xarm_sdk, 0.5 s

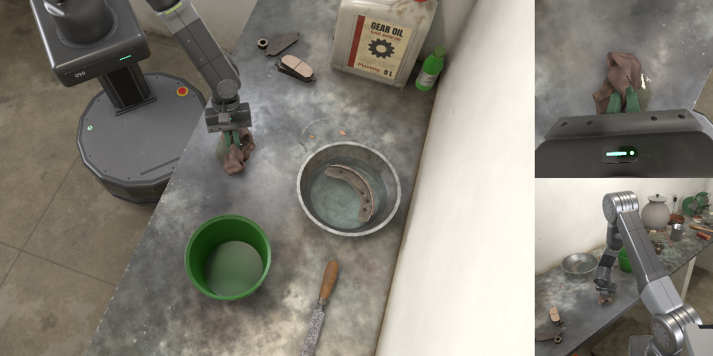R 527 220 737, 42 -13 -90, -28 -96 0, 8. Camera 1070 88 1738, -39 16 -91, 43 90 -3
arm.set_servo_cartesian([527.2, 220.3, 737.3, 179.9, -26.3, -16.3])
arm.set_gripper_position(59)

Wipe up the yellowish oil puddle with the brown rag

arm.set_servo_cartesian([484.6, 216.8, 736.2, 179.9, -26.2, -16.2])
arm.set_gripper_position(57)
